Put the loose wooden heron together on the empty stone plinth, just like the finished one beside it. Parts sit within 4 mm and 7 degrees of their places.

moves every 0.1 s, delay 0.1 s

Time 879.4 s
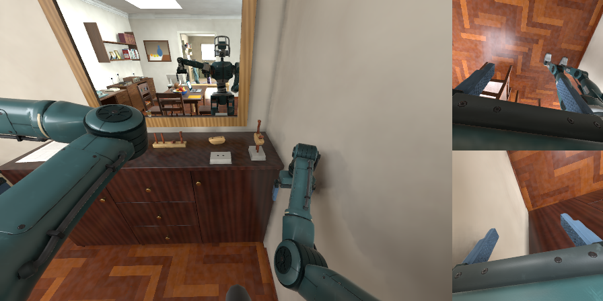C533 R561623349501600499400501508110e537596283 L378570301499600501600501493110e450532312 E504532

hold
R499499501
R496496504502498500500
R491491510504495500500e501497503
R485484517506493501500e503495505
R479478522507490501500e503492508
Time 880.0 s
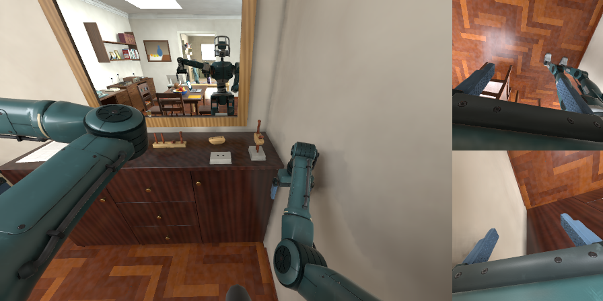C533 R559621351501600502400501504110e537596284 L378570301499600501600501493110e450532312 E504532

R472473525509487501500e503491509
R465468527511485501500e503489510
R458464526512482501500e503487511
R452462523512479501500e503485512
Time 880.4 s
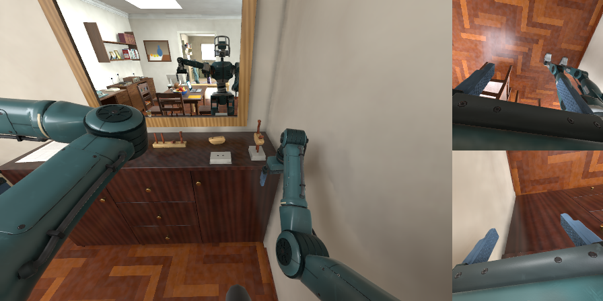C533 R547609362498599516401500485110e538591288 L378570301499600501600501493110e450532312 E504532

R447461519511478501500e504483513
R443462514510477500500e505481514
R442466507508475499500e505480513
R442471500506475498500e505478512
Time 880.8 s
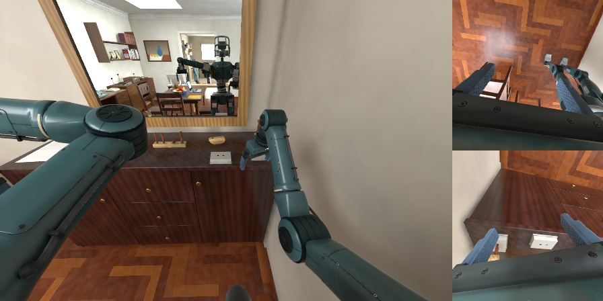C533 R525592371490595530411505454110e540584293 L378570301499600501600501493110e450532312 E504532

R444477494505476498500e505478512
R449484488502477497500e506478511
R456492484500478495500e505478510
R464498482498480494500e505477509
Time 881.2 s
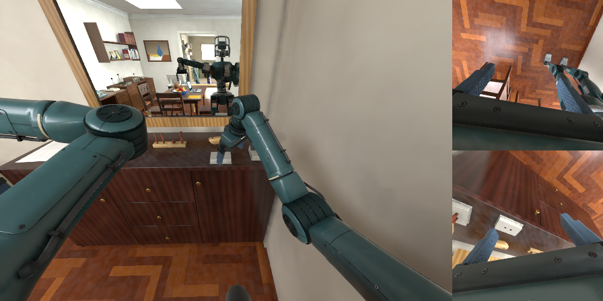C533 R500582369484594531434513426110e542574299 L378570301499600501600501493110e450532312 E504532

R472503481496483494500e506476509
R480508482494486494500e507476508
R488511483493489494500e506479506
R495512485493491494500e507480505
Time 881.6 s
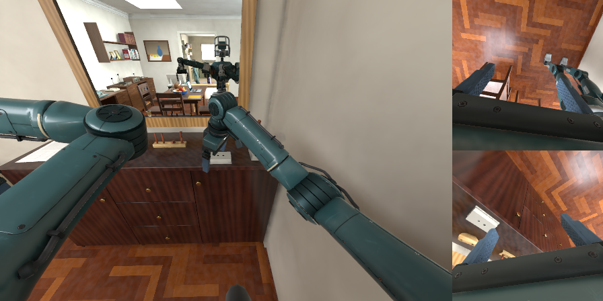C533 R487583361486597522457514411110e544563303 L378570301499600501600501493110e450532312 E504532

R500512488492494494500e506479504
R505511491492497494500e504481503
R507509492493498495500e504482503
R508507494495499496500e506485502
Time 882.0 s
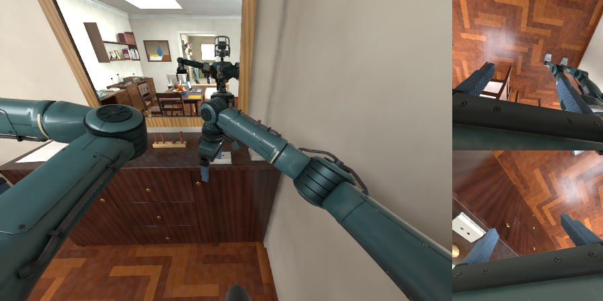C533 R487588355494599510467507406110e546554304 L378570301499600501600501493110e450532312 E504532

R509505496495500497500e505488501
R508504497496501497500e502490501
R507503499497501498500e501494501
R505502500498501499500e502497500
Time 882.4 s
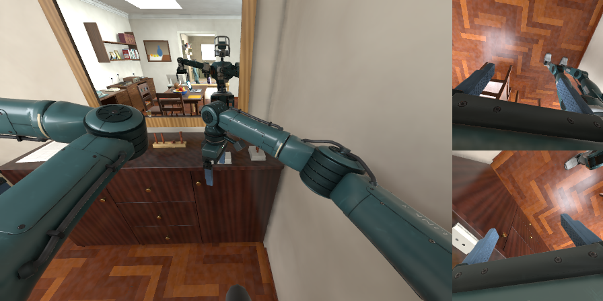C533 R490591353500600502467502405110e548549305 L378570301499600501600501493110e450532312 E504532

Re501498500
hold
hold
hold
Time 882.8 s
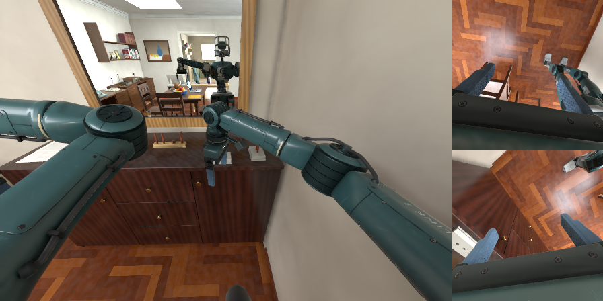C533 R491592353501600500467501406110e549548305 L378570301499600501600501493110e450532312 E504532

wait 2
B503502501
B506506502
B510509502
B513512503
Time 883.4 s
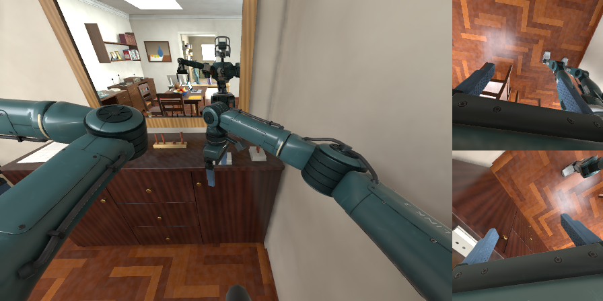C533 R491592353500600501467501406110e548548305 L377570301499600501600501493110e450532313 E504532

B517515505
B520518506
B523520506
B525523506
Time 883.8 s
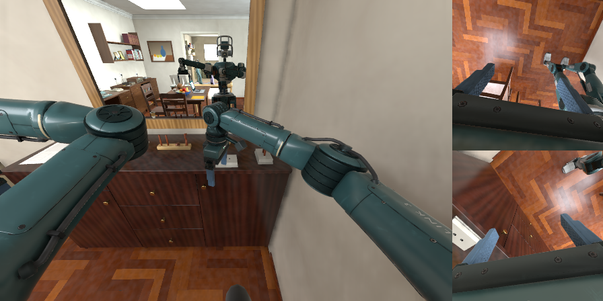C533 R491592353501600501467501406110e547548307 L378570301499600501600501493110e449532314 E504532

B528526507
B531528508
B533530509
B535532510
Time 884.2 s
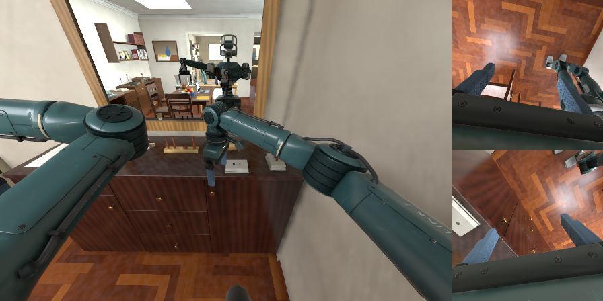C533 R491592353501600501467501406110e549548305 L378570301499600501600501493110e450532312 E504532

B537534510
B539536511
B540537511
B541538511
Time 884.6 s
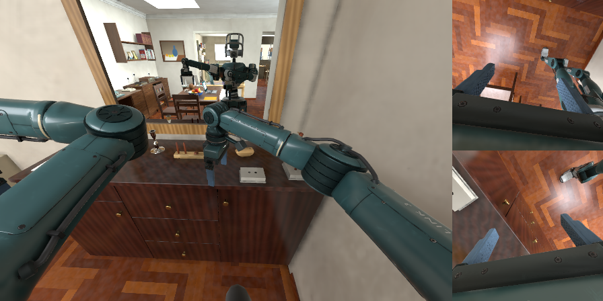C533 R491592353501600500467501406110e549548305 L378570301499600501600501493110e450532312 E504532

B542538511
B543539512
B543539512
B542539511
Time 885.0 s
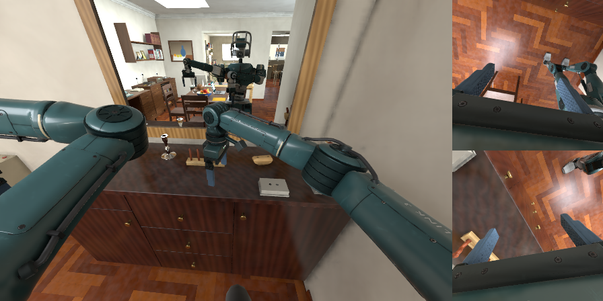C533 R491592353501600500467501406110e549548305 L378570301499600501600501493110e450532312 E504532

R500500499 B542538511
B541537511
B541537511
B540536511
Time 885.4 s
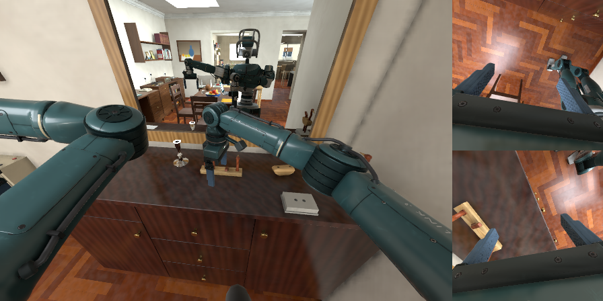C533 R491592353501600500467501406110e549548305 L378570301500600501600501493110e450532312 E504532

B538535510
B536533510
B534531509
B532529509
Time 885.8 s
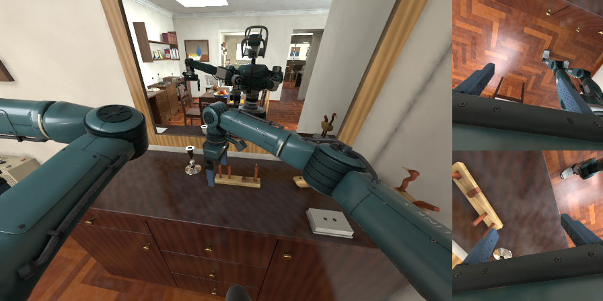C533 R492592353501600500467501406110e549548305 L378570301500600501600500493110e450532312 E504532

B529527508
B527524507
B524522506
B521519506
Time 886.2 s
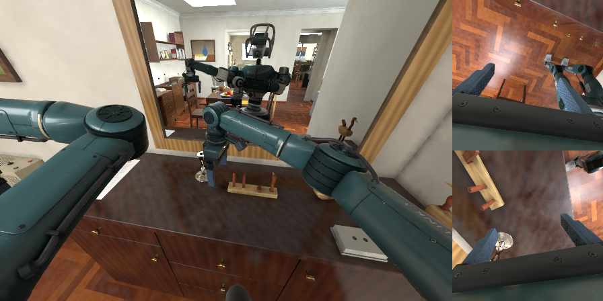C533 R492592353501600500467501406110e549548305 L378570301500600501600500493110e450532312 E504532

B518516505
B514513504
B511510503
B508507502
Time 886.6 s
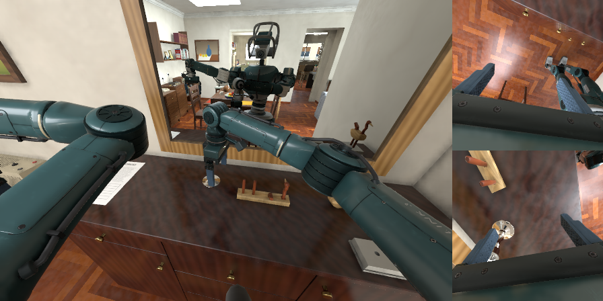C533 R491592353501600500467501406110e549548305 L378570301500600501600500493110e450532312 E504532

hold
hold
hold
hold
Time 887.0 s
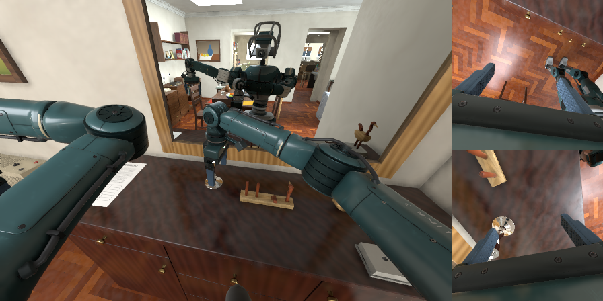C533 R491592353501600500467501406110e549548305 L378570301500600501600501493110e450532312 E504532

hold
E499500
E484503
E457509
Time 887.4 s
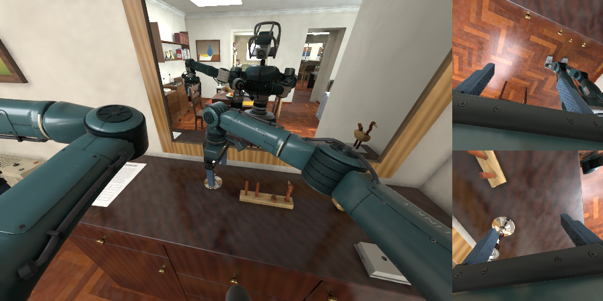C533 R491592353501600500467501406110e549548305 L377570300499600501600501494110e450532312 E503533

E423517
E395523
E380526
E383525
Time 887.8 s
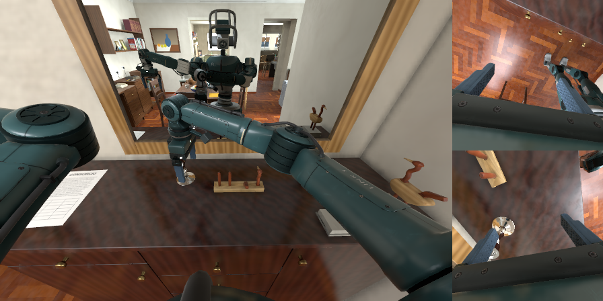C537 R449590344500600501500501400110e520546318 L360568257499600501596501527110e424530292 E484537

E402521
E435514
hold
hold
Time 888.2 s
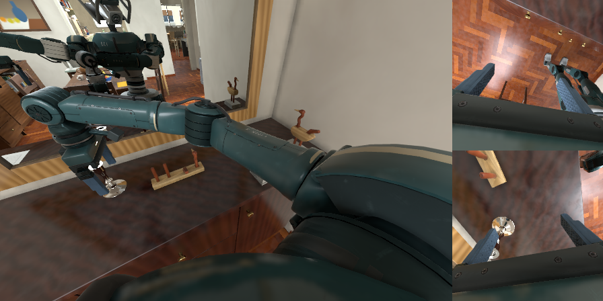C542 R408588317500600501539501408110e482544321 L359566201499600500578501563110e405528259 E461542

hold
hold
hold
hold
R508499513500499500460
